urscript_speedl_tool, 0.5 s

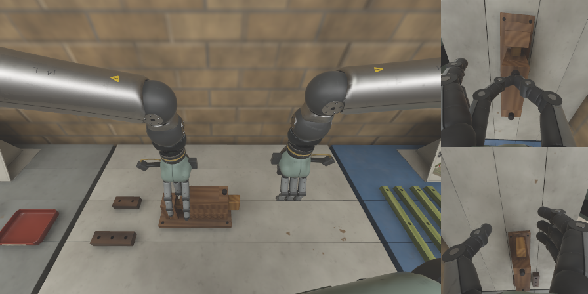R 189 481 306, 0 100 0, 0 0 -100, 72, tips 0 -46 145, 23 44 146, 0 44 147, -23 44 147. L -113 487 296, 0 100 0, 0 0 100, 0, tips 0 7 144, 23 -77 145, 0 -4 146, -23 -88 140. Base. Camera 683, 0 72 69, 100 0 0

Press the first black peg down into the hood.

speedl(in_tool([0.000, 0.001, 0.000, 0.00, 0.00, 0.00]), a=5) # right
rq_move(109) # right
set_thumb([0.000, 0.000, 0.000]) # right
set_index([0.000, 0.000, 0.000]) # right
set_middle([0.000, 0.000, 0.000]) # right
set_ring([0.000, 0.000, 0.000]) # right
speedl(in_tool([0.000, -0.001, 0.020, 0.00, 0.00, 0.00]), a=5) # left
rq_move(255) # left
set_thumb([0.000, 0.000, 0.000]) # left
set_index([0.000, 0.000, 0.000]) # left
set_middle([0.000, 0.000, 0.000]) # left
set_ring([0.000, 0.000, 0.000]) # left
set_base([0.000, 0.000, 0.000])
